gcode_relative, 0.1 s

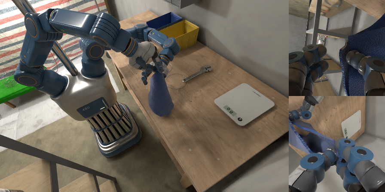R 469 357 283, 27 59 -76, 31 70 65, 0, tips 0 -7 116, 18 6 119, -17 7 119. L 396 349 129, 40 -85 -35, 85 49 -22, 29, tips 0 27 116, 15 -25 117, -15 -25 117. Camera 825 170 642, -58 18 -80, 47 87 -14

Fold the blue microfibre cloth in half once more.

T1 G91 G1 X0.3 Y0.2 Z0.6 A0.0 B0.0 C-1.5 S0.0
T2 G91 G1 X-1.7 Y-2.9 Z-0.4 A0.0 B0.0 C0.0 S29.6
